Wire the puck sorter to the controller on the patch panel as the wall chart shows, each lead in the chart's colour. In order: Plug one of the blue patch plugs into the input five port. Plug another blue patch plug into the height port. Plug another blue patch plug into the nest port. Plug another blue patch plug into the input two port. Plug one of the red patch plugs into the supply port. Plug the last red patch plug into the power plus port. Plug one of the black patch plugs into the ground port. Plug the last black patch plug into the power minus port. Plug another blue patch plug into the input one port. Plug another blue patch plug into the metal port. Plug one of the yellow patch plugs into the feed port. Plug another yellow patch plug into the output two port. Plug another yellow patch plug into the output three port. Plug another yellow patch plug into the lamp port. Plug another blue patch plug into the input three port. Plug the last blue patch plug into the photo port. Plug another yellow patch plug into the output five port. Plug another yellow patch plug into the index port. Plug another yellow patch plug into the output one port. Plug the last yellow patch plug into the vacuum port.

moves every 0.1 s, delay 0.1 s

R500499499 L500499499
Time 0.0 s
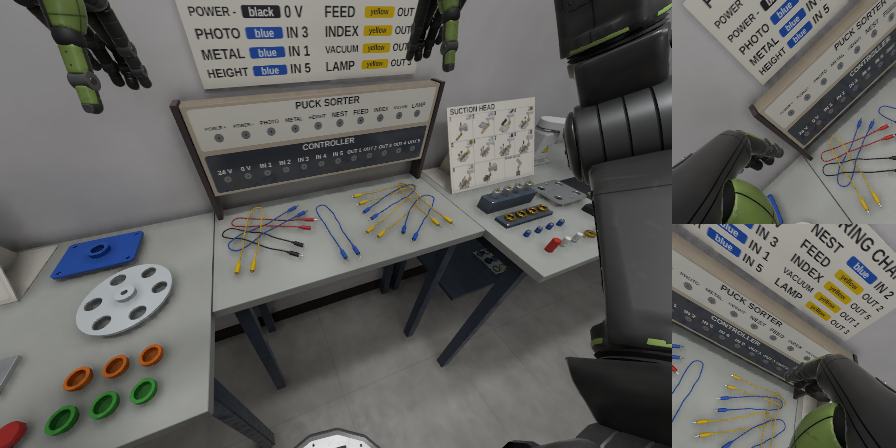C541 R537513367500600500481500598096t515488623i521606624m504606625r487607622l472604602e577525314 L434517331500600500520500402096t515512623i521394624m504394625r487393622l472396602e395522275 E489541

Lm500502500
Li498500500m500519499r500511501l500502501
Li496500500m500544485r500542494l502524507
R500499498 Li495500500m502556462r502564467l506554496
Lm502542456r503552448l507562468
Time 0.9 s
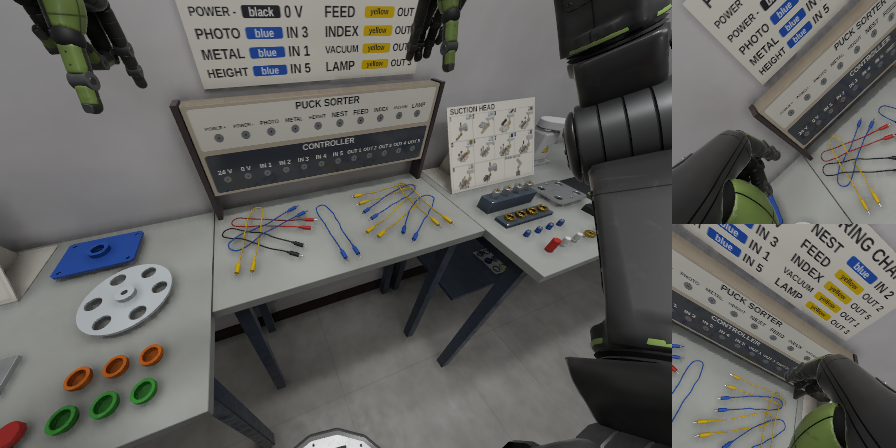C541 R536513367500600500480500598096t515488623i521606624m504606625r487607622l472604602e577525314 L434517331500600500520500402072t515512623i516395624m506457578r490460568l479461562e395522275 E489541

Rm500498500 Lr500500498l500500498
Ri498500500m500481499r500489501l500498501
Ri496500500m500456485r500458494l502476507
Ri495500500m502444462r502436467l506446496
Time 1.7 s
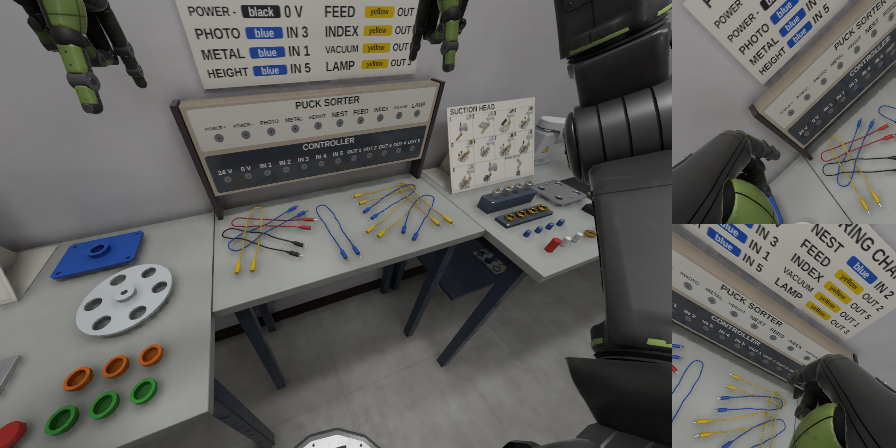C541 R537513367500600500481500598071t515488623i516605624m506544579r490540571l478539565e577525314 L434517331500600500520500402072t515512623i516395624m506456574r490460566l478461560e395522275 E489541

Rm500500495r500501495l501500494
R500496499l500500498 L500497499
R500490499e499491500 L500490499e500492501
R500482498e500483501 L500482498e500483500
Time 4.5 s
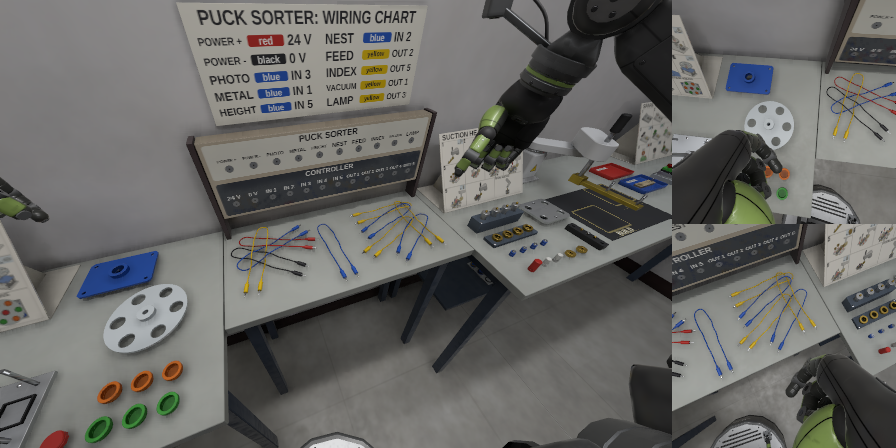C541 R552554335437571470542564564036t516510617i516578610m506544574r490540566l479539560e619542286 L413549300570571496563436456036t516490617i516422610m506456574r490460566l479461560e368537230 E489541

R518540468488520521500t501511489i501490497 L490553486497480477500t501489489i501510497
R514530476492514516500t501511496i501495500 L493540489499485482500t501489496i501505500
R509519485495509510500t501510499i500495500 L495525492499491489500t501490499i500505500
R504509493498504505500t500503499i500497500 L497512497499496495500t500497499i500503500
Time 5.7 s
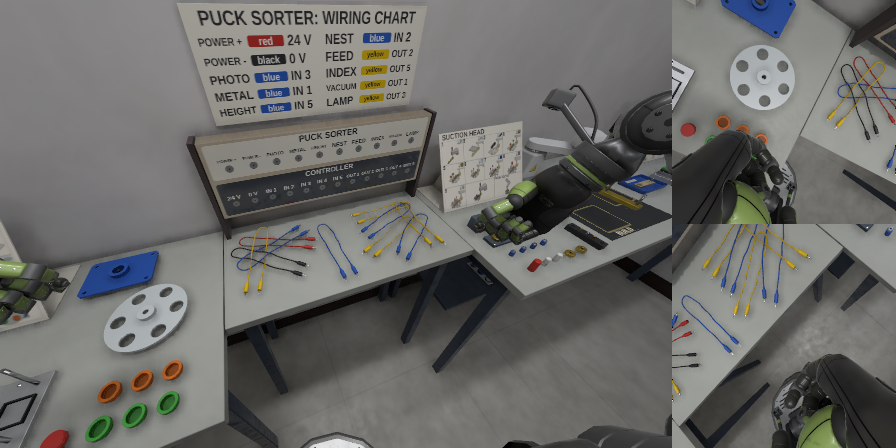C541 R558567325415549480536582545012t517527606i518565607m506543574r490540565l478539559e629553265 L410567296586549512550418472012t517473606i518435607m506457574r490460565l479461559e366552214 E489541

hold
Ri500502501 Li500498501
Ri500501500 Li500499500
B502499499
B509496493
B520492486
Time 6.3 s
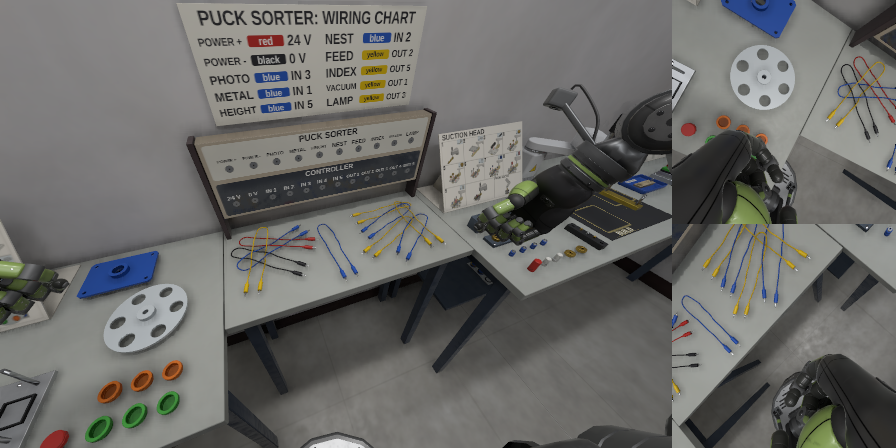C541 R558567325415549480536582545013t517527607i517567608m506543574r490540566l479539560e630553265 L410567296586549512550418472013t517473607i517433608m506457574r490460566l478461560e366553216 E489541

L501500504500500500500 B532488478
R502502507 B541484471
L502501507 B549480466
B554478463
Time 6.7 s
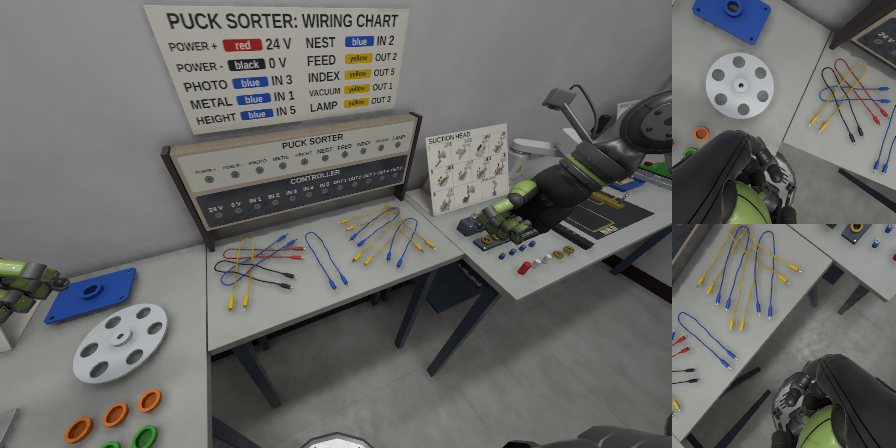C541 R558567326415549480536581545013t517527607i517567608m506543574r490540566l479539560e631553267 L410567297586549513550418472013t517473607i517433608m506457574r490460566l478461560e367552220 E489541

B556477461
B555477460
B552478462
B548480466
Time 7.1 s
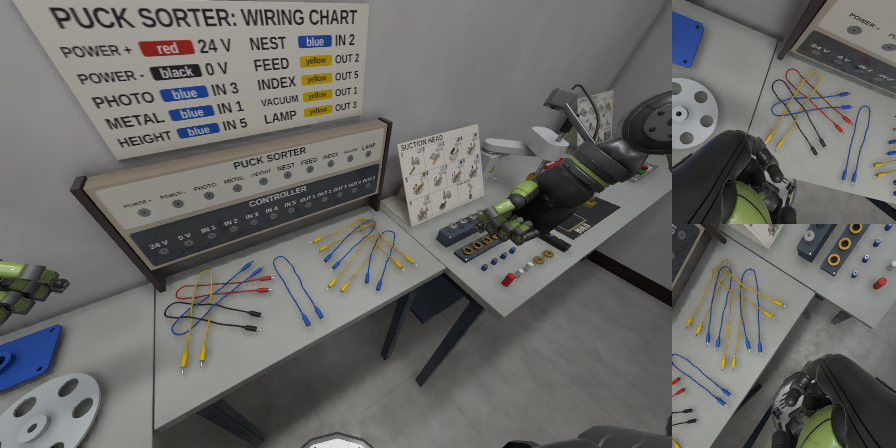C541 R558567325415549479536582545013t517527607i517567608m506543574r490540566l479539560e631553265 L410567296586549512550418472013t517473607i517433608m506457574r490460566l478461560e367553217 E489541

B541483471
B532487477
B521492485
B510497493
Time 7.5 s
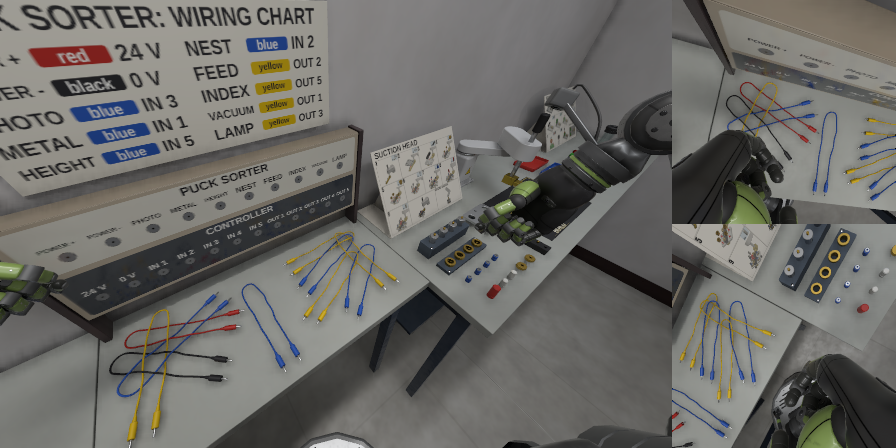C542 R558567324415549479536582545013t517527607i517567608m506543574r490540566l479539560e629553262 L410567295586549512550418472013t517473607i517433608m506457574r490460566l478461560e366553212 E489541

hold
hold
hold
hold
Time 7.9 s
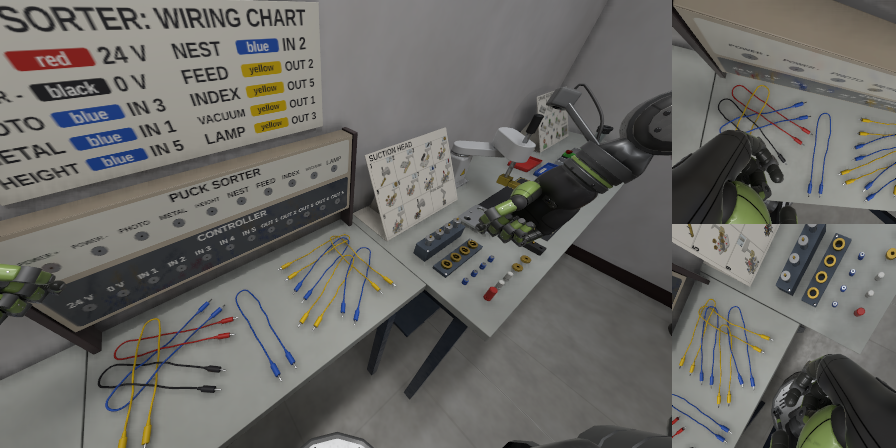C541 R558567324415549480536581546013t517527607i517567608m506543574r490540566l479539560e630553265 L410567295586549513550418472013t517473607i517433608m506457574r490460566l478461560e366553214 E489541

hold
hold
hold
hold
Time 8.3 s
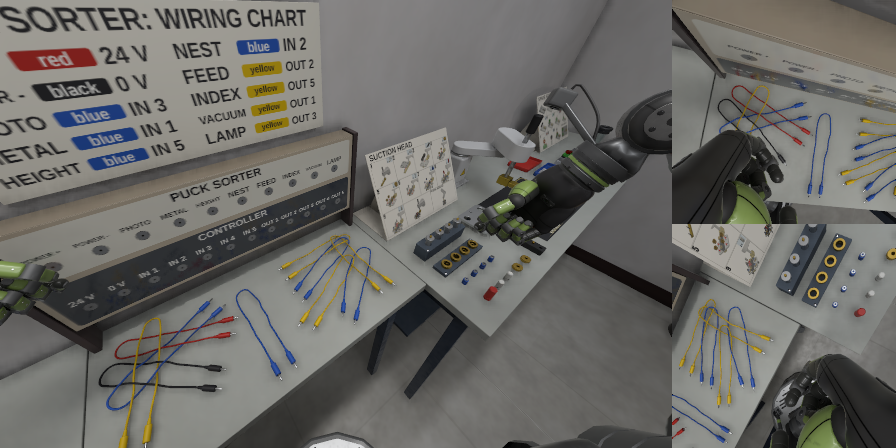C541 R558567325415549479536582545013t517527607i517567608m506543574r490540566l479539560e629553264 L410567296586549512550418472013t517473607i517433608m506457574r490460566l478461560e366553213 E489541

E501500
E514499
E541498
E570496
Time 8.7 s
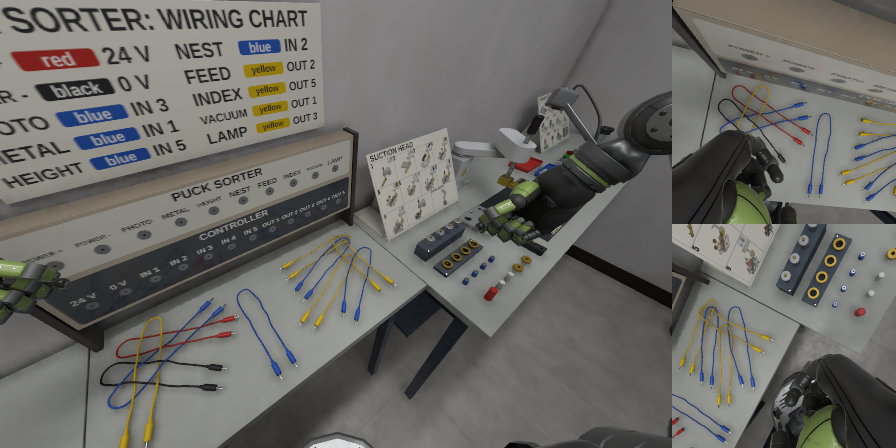C541 R560567323415549482537582544013t517527607i517567608m506543574r490540566l479539560e630553261 L412567298587549510549418471013t517473607i517433608m506457574r490460566l478461560e366553217 E491541

E586495
E580495
E554497
hold
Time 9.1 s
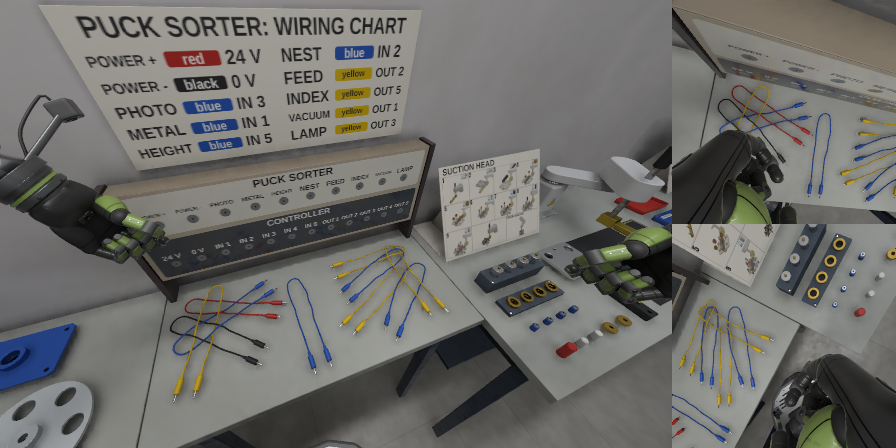C540 R589568296414549513550582528013t517527607i517567608m506543574r490540566l479539560e633554213 L442567324585549479536418455013t517473607i517433608m506457574r490460566l478461560e370553264 E511540

hold
hold
hold
hold
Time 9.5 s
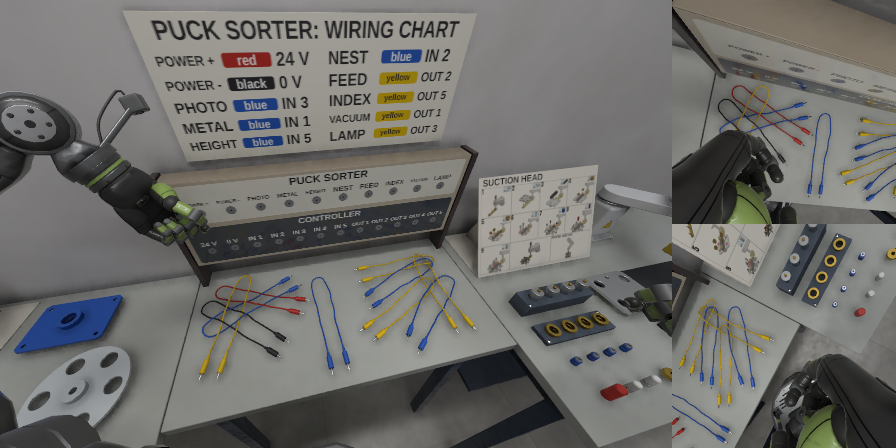C540 R592568292414549516551582527013t517527607i517567608m506543574r490540566l479539560e632554208 L445567326584549476534418454013t517473607i517433608m506457574r490460566l478461560e371553269 E513540

hold
R495500501501495499500
R489500502502489497500
R479501505503481495500
R471503508505473493500
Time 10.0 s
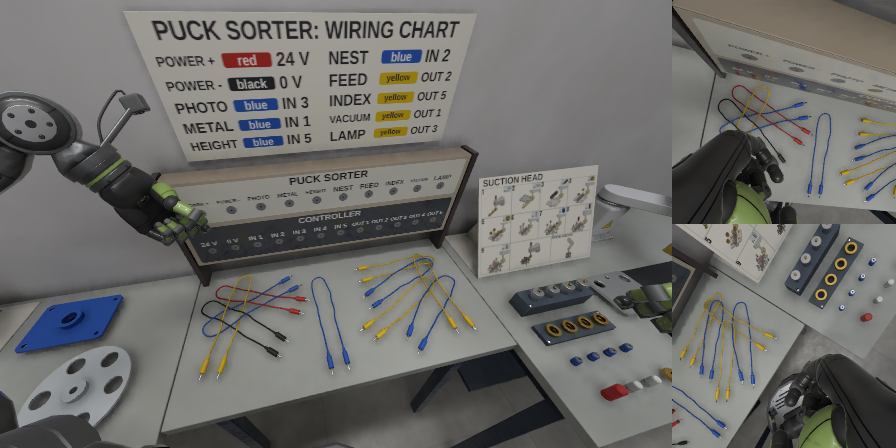C540 R585568294415553500548578540013t517527607i517567608m506543574r490540566l479539560e633552213 L445567326584549476534418454013t517473607i517433608m506457574r490460566l478461560e371553269 E513540

R465503511508467492500
R462503512510464492500
R460503511511463494500
R460504509511463495500
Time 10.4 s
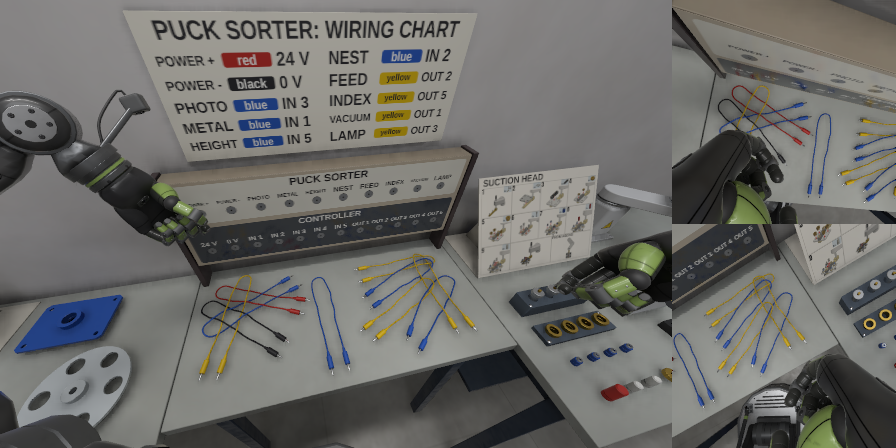C540 R572570297428563470530567568013t517527607i517567608m506543574r490540566l479539560e633549230 L445567326584549476534418454013t517473607i517433608m506457574r490460566l478461560e371553269 E513540

R461504509512463497500e493491539
R461505510513463499500e489493542
R461507510513463501500e488498541
R460513510512463502500
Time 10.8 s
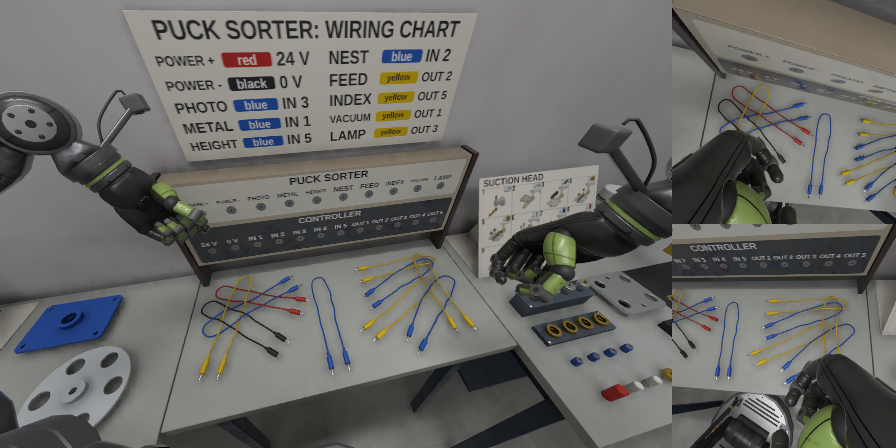C540 R554574301457573447482551584013t517527607i517567608m506543574r490540566l479539560e629547247 L445567326584549476534418454013t517473607i517433608m506457574r490460566l478461560e371553269 E513540

R460522511512463504500
R459533510512463505500
R460543510511463507500
R460550509510463509500
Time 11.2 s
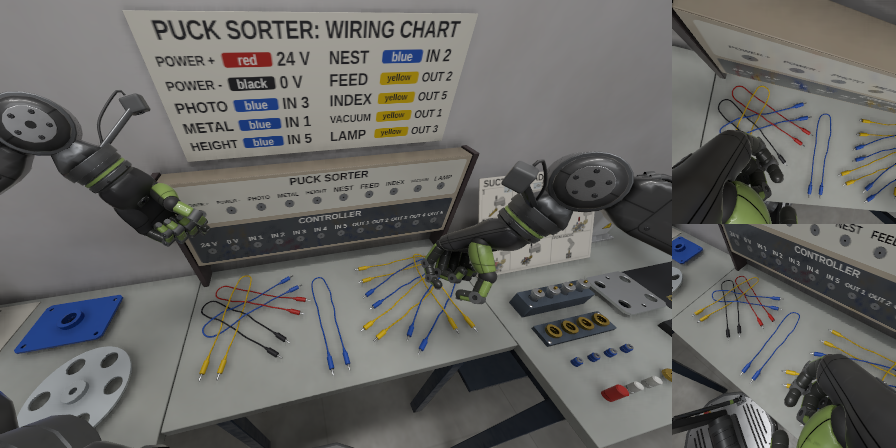C540 R539587305480579442440537571013t517527607i517567608m506543574r490540566l479539560e620554266 L445568326584549476534418454013t517473607i517433608m506457574r490460566l478461560e371553268 E513540

R461554509508463510500e468534539
R462555509507464510500
R462555509506464511500
R461554509505463512500
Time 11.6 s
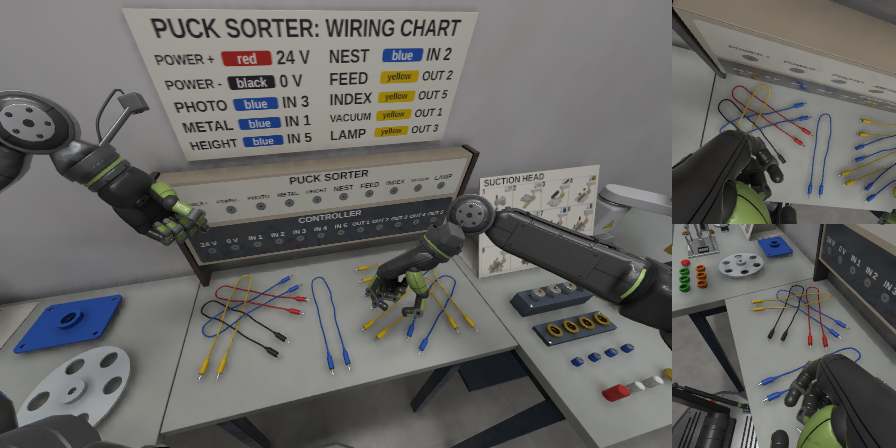C540 R523610309499583444407520530013t517527607i517567608m506543574r490540566l479539560e604570282 L445567326584549476534418454013t517473607i517433608m506457574r490460566l478461560e371553268 E513540

R463552508503464512500
R466549506501467511500
R473544503500474509500
R481536500500481507500e455516509
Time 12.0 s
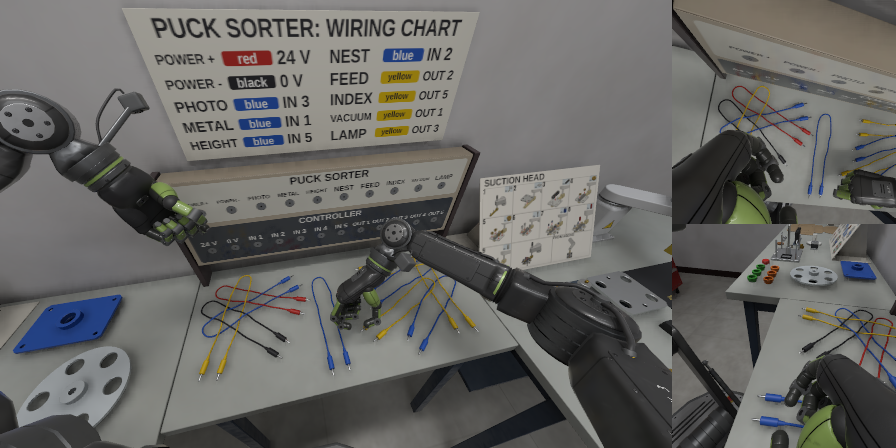C540 R509632312512584447401504484013t517527607i517567608m506543574r490540566l479539560e579584291 L445567326584549476534418454013t517473607i517433608m506457574r490460566l478461560e372553268 E513540

R491524497501490504500
R498513496501496501500
R502506496501499500500
R501501498
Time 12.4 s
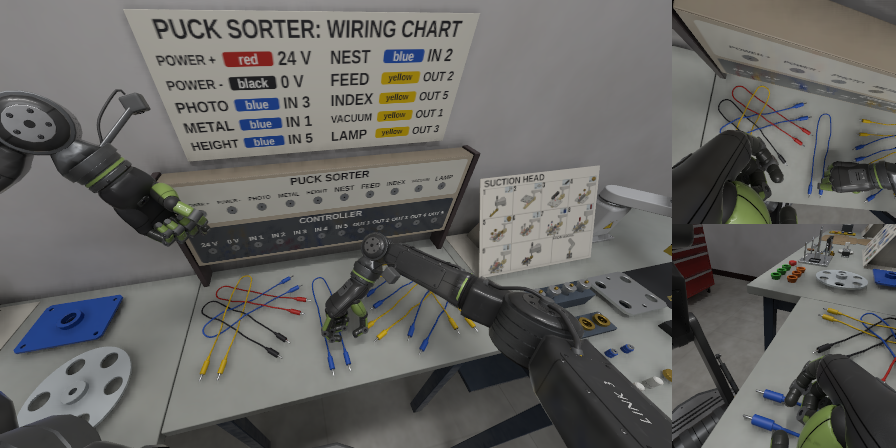C540 R506640312514585448403500474013t517527607i517567608m506543574r490540566l479539560e572587292 L446567326584549476534418454013t517473607i517433608m506457574r490460566l478461560e372553268 E513540

hold
hold
hold
hold
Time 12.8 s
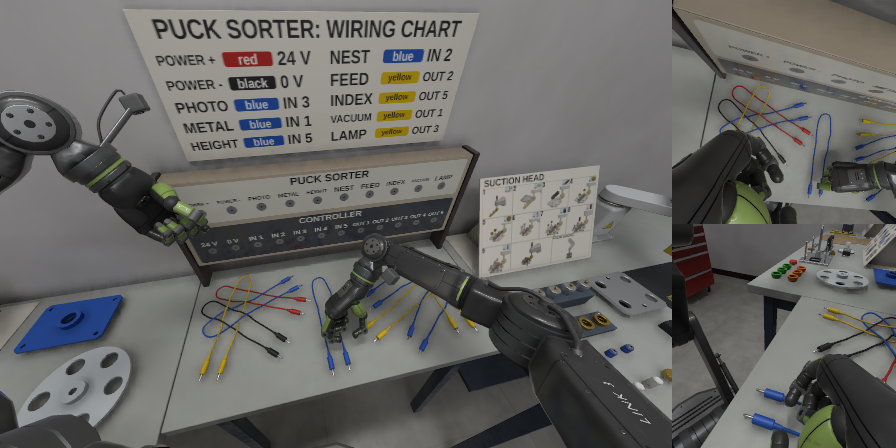C540 R506640312514585449403500474013t517527607i517567608m506543574r490540566l479539560e572587292 L445567326584549476534418454013t517473607i517433608m506457574r490460566l478461560e372553268 E513540

hold
R502499500
hold
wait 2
R501505493500500501500
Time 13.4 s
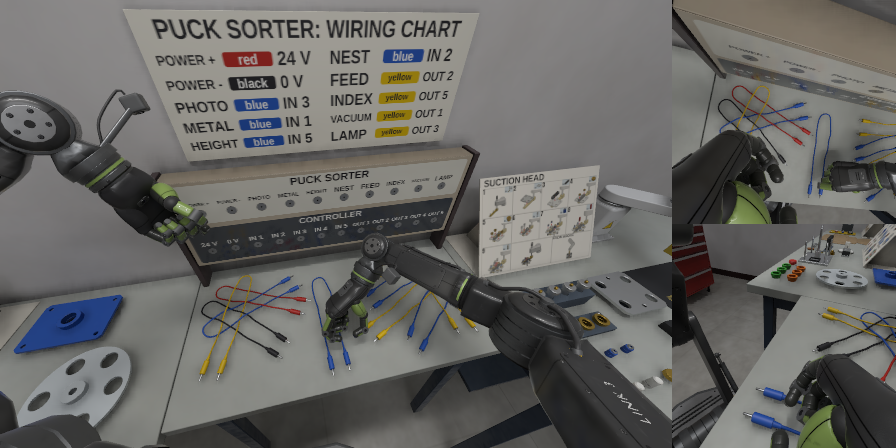C540 R506640312514585449403500474013t517527607i517567608m506543574r490540566l479539560e572587292 L445567326584549476534418454013t517473607i517433608m506457574r490460566l478461560e372553268 E513540

R502511488
R502515485500500501500
R501515485500500502500
R502514489
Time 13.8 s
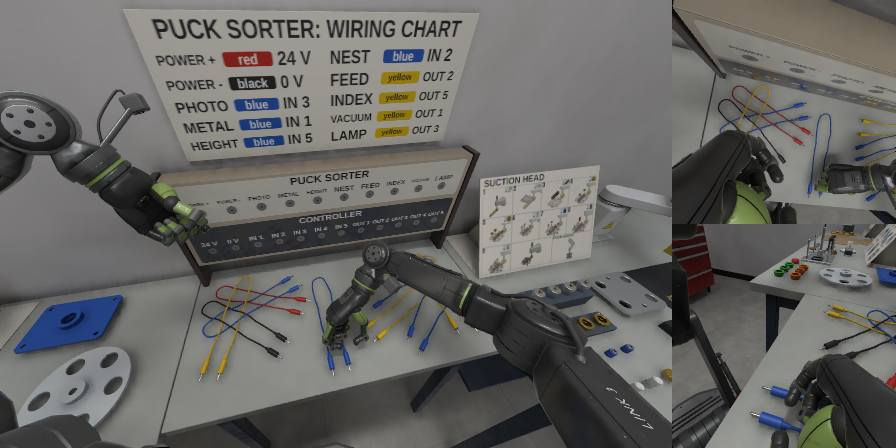C540 R507645308513585449403499474013t517527607i517567608m506543574r490540566l479539560e575592289 L445567326584549476534418454013t517473607i517433608m506457574r490460566l478461560e372553268 E513540

R502512495
R503508499500500499500
R503505500500500498500
R502502499501500498500
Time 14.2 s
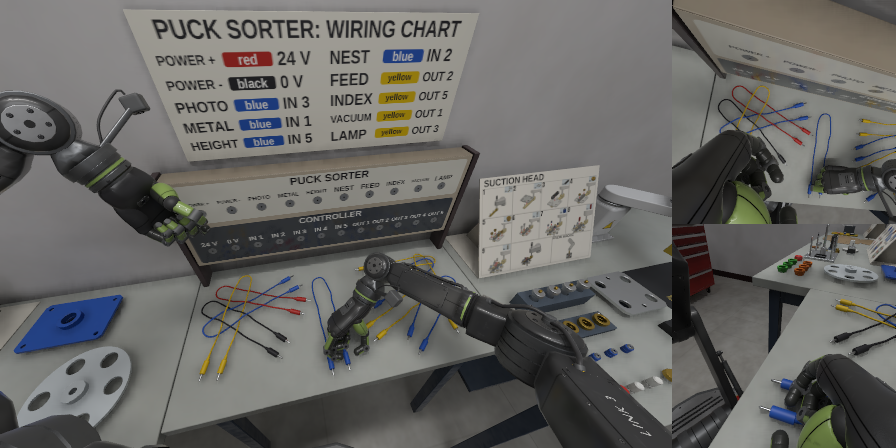C540 R507650306513585448403499474013t517527607i517567608m506543574r490540566l479539560e575593288 L445567326584549476534418454013t517473607i517433608m506457574r490460566l478461560e372553268 E513540

hold
hold
Rt501505499i501495500
R501499499
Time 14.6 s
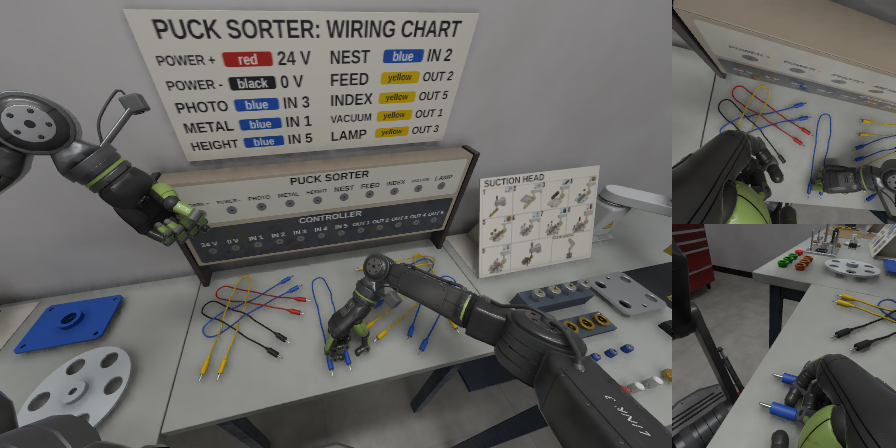C540 R508650306514585449403500474013t517527607i517567608m506543574r490540566l479539560e575593288 L445567326584549476534418454013t517473607i517433608m506457574r490460566l478461560e372553268 E513540

Ri500495500
Rt500502500i500495500
Ri500495500
Rt500501500i501495500
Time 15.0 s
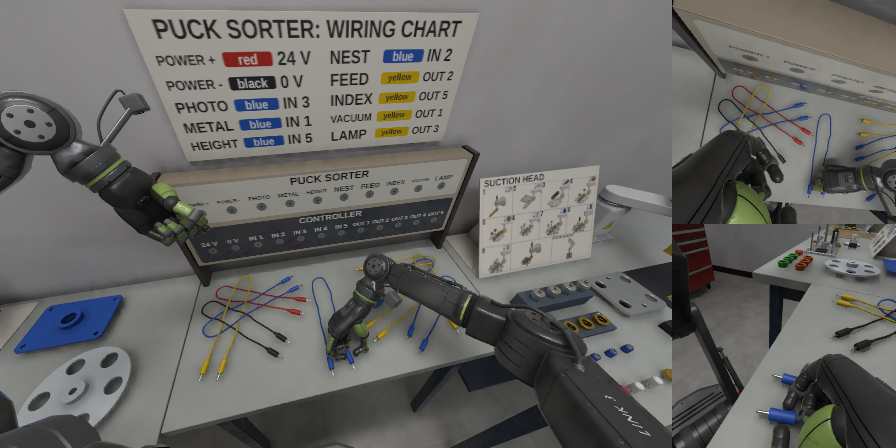C540 R508650306514585449403500474005t518532606i518561608m506543574r490540566l479539560e575593288 L445567326584549476534418454013t517473607i517433608m506457574r490460566l478461560e372553268 E513540

Rt500503500i501495500
Rt500504500i501495500
Rt500499500i500499499
Rt501507497i501493496m500500499r500500499l500500499
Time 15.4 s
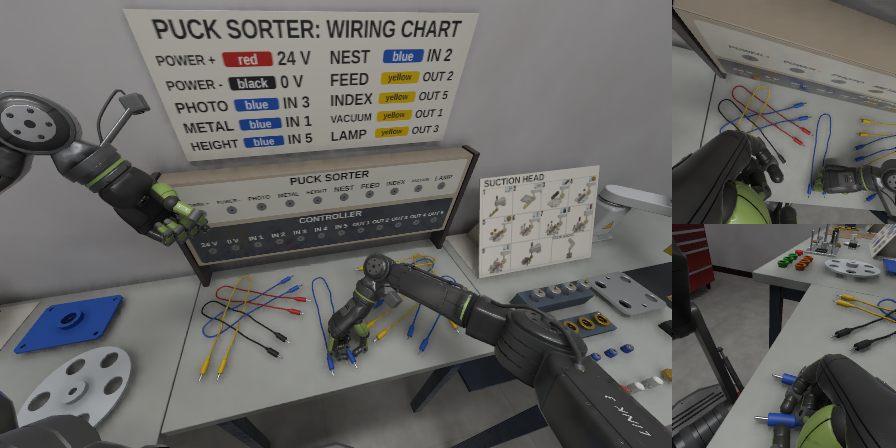C540 R508650306514585449403500474001t517533607i519557609m506543574r490540566l479539560e575593288 L445567326584549476534418454013t517473607i517433608m506457574r490460566l478461560e372553268 E513540

Rt501514492i502487491m500500497r500500497l500500497
R500497499t502519489i503483489
R500495499t502516490i503485490m500500497r500500497
R501493499t501511494i501488494m500500497r500500497l501501497
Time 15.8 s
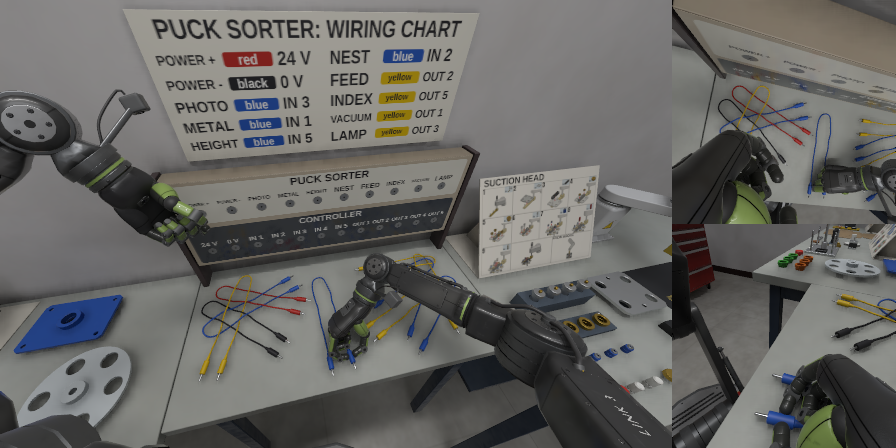C540 R508650306514585449403500474000t518535606i519556608m506543571r490540563l479539557e575593288 L445567326584549476534418454013t517473607i517433608m506457574r490460566l478461560e372553268 E513540

R502490499t500508496i501491495m500500497
R501485499m500500497r500500497e504490504
R501482499m500500497r500500497l500500498e504490504
R501488499m500500497l500500498
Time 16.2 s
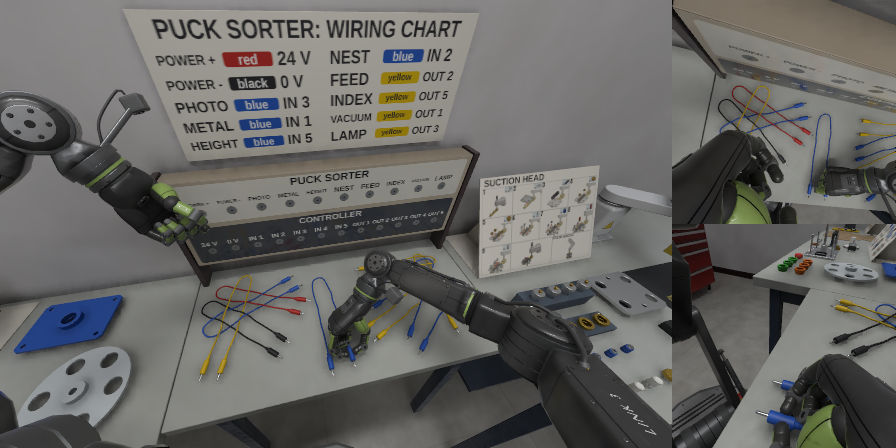C540 R508645306514585449403500474000t518534607i518556609m506544568r490540560l479540554e577590289 L445567326584549476534418454013t517473607i517433608m506457574r490460566l478461560e372553268 E513540

hold
Rm500500497r500501498l500501498
hold
R501497499
R501492499500501500500m500501499r499501499l500501499
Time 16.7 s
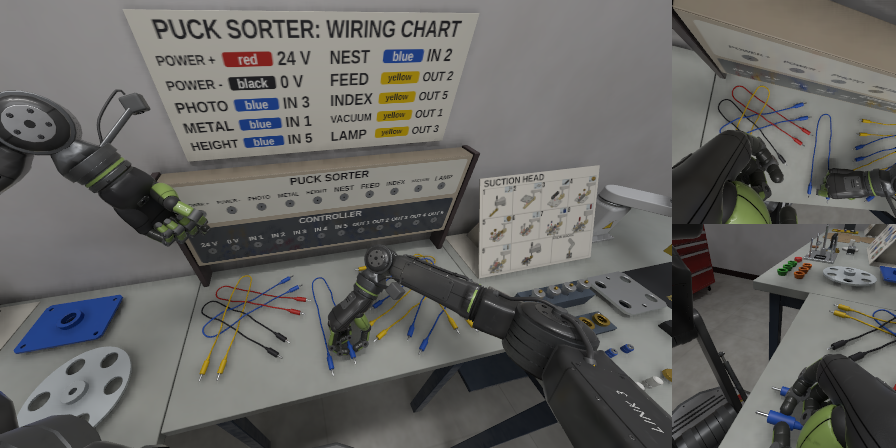C540 R508643306514585449403500474000t518534607i518556609m506544564r491541557l479541552e577590289 L445567326584549476534418454013t517473607i517433608m506457574r490460566l478461560e372553268 E513540

R502484500500504499500
R502473503500512498500
R503464506501520496500m500501500r500502499
R506458510501529494500e533476495
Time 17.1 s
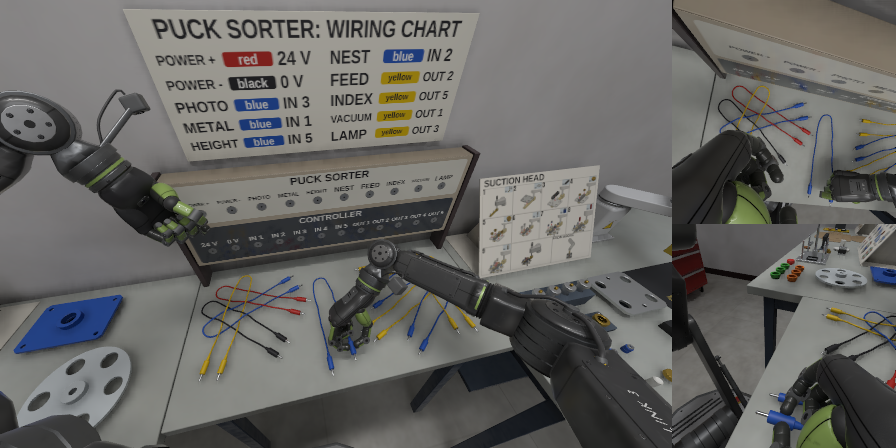C540 R508635307510585448401503486001t518534607i518556609m506545563r490542556l478542551e584585289 L445567326584549476534418454013t517473607i517433608m506457574r490460566l478461560e372553268 E513540

R508456512499535492500e536470493
R509456513498538492500
R507457513497539492500t500510494i502490493
R507457513496540493500t501512493i503488492
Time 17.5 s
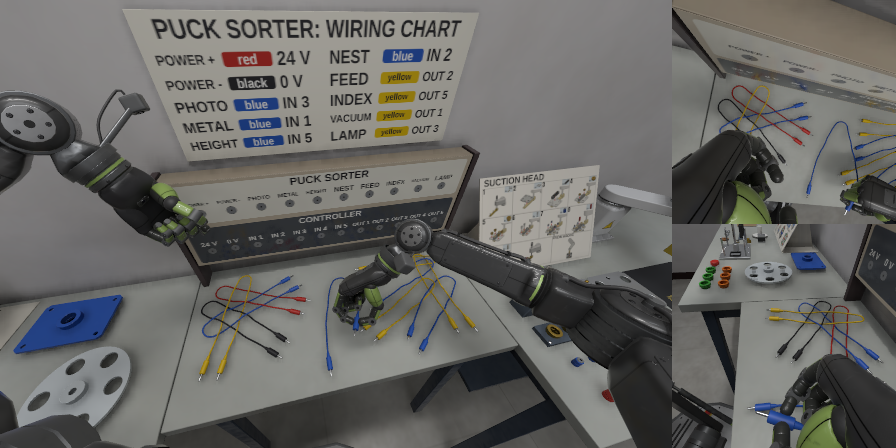C540 R510617313492584447408514536001t518534607i518556609m506545563r490543556l478542551e598572285 L445567326584549476534418454013t517473607i517433608m506457574r490460566l478461560e371553268 E513540

R507458513495539494500t501513493i503486491
R507465514494539495500t501515492i503485490e515466493
R505475515493539495500t501517490i504484488
R503489517492539496500i504483487
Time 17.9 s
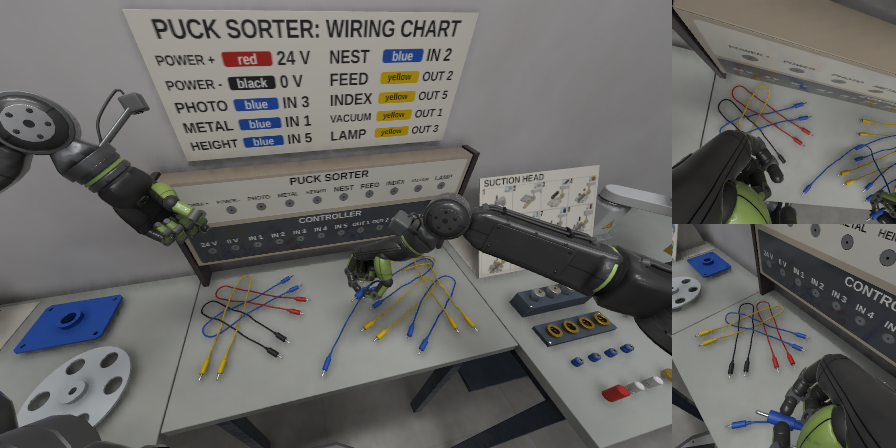C540 R512601320470582452444526579001t518534607i519556609m506545563r490543556l478542551e605558282 L445567326584549476534418454013t517473607i517433608m506457574r490460566l478461560e371553268 E513540

R501501518491539497500
R500509519491539498500
R500511519492539500500
R499512519492539501500e488495509
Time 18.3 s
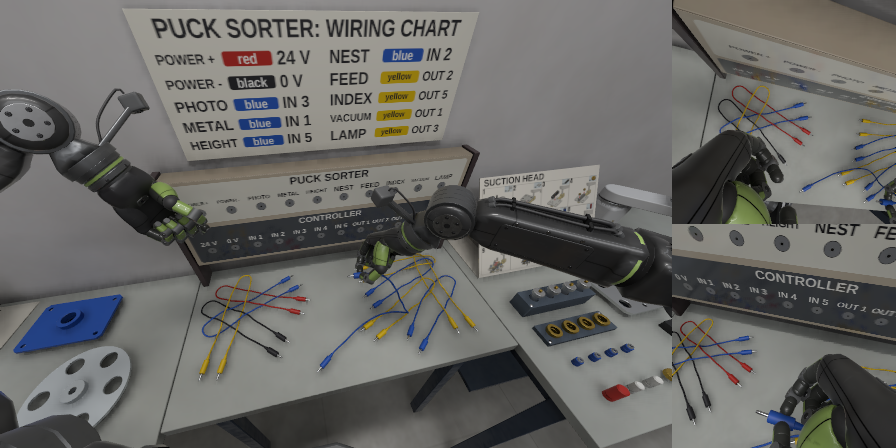C540 R511602329448578465496538592001t518534607i518556608m506545563r490543556l478542551e604554284 L445567326584549476534418454013t517473607i517433608m506457574r490460566l478461560e372553268 E513540

R498513519492540502500
R498513520492540503500
R498513520492539504500
R498512520493539505500
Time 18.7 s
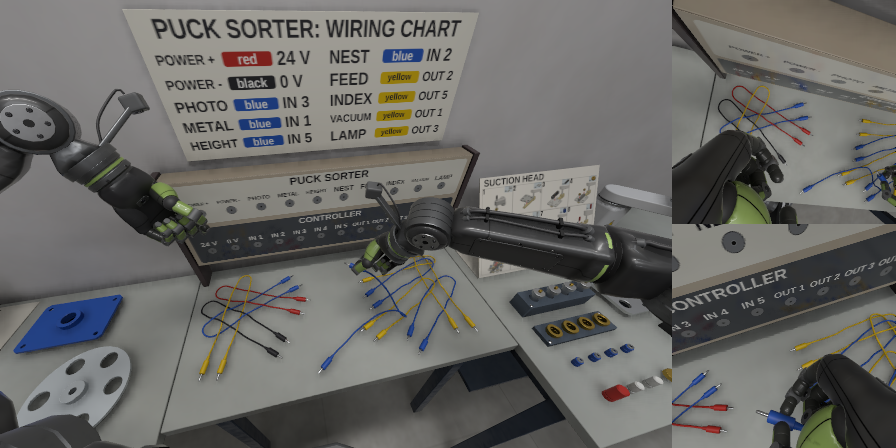C540 R510607339433573491544550575001t518534607i518556608m506545563r490543556l478542551e598555288 L445567326584549476534418454013t517473607i517433608m506457574r490460566l478461560e372553268 E513540

R498511519494539506500e479506512
R498510519496539507500e478507512
R498510521497536507500e476510512
R496510523498529506500e476510511
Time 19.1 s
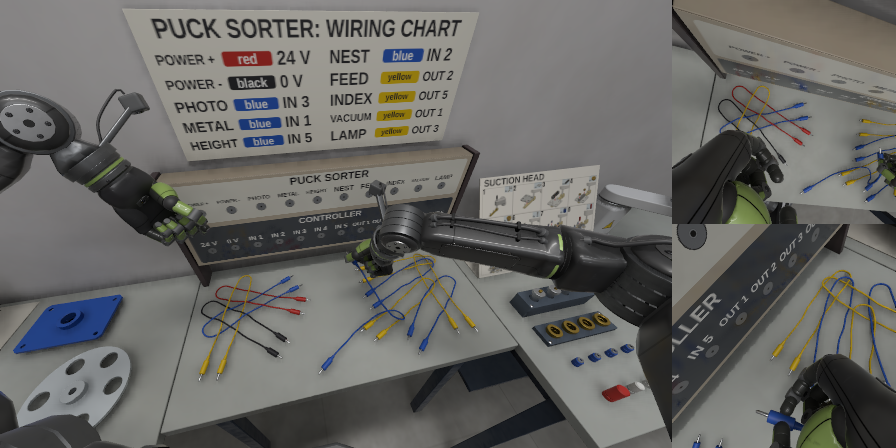C540 R508612349431568525571560536001t518534607i518556608m506545563r490543556l478542551e589559293 L445567326584549476534418454013t517473607i517433608m506457574r490460566l478461560e372553268 E513540

R494509526499520504500t500513492i503486490
R493506527499511502500t499509495i502490494m500500499
R493502525
R494501519t500510494i502489492
